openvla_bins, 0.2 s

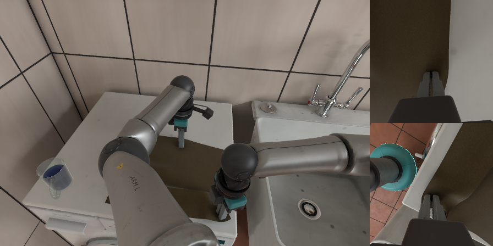R 97 239 534, -2 73 68, -29 -66 69, 4. L -12 71 710, -2 73 68, 10 -68 73, 4. Camera 553, 1 -73 -69

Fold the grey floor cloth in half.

127 127 129 128 128 128 22 123 121 135 127 126 125 23
